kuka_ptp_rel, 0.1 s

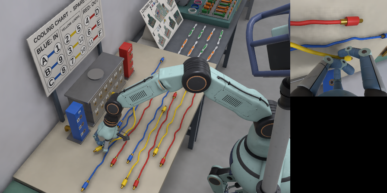R joints -21 41 75 16 39 -51, 590 289 888, 18 31 -93, 47 81 35, 16, tips 0 28 102, 10 1 131, -10 1 131. Torso joints 240. Base. Camera 89 896 2014, 30 -63 -72, -91 -42 -1

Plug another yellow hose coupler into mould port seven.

PTP_REL {A1 0.61, A2 -3.54, A3 3.49, A4 1.75, A5 -1.19, A6 -0.36}
GRIP(1.4)
